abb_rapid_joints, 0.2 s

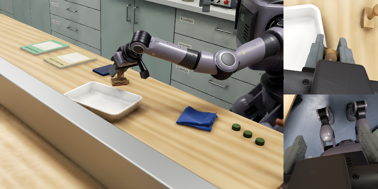R joints 135 -4 -93 71 -45 98 -103, 335 66 322, 0 0 -100, 0 -100 0, 94. L joints 70 31 -38 49 80 -76 -47, 671 284 106, 43 -53 -73, -78 -63 -1, 26. Torso joints 270. Camera 561 1562 610, 1 -91 -42, -100 -3 4
T_ROB_R: MoveAbsJ [135.0,-4.4,-93.5,71.2,-45.2,97.8,-102.5], vmax, fine, tool0;
T_ROB_R: g_MoveTo 94.0;
T_ROB_L: MoveAbsJ [69.5,31.2,-38.4,48.8,79.7,-75.7,-47.3], vmax, fine, tool0;
T_ROB_L: g_MoveTo 25.8;
Set_torso [270.1];

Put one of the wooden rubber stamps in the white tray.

T_ROB_L: MoveAbsJ [69.6,30.9,-39.5,49.6,73.8,-69.9,-35.7], vmax, fine, tool0;
T_ROB_L: g_MoveTo 0.0;
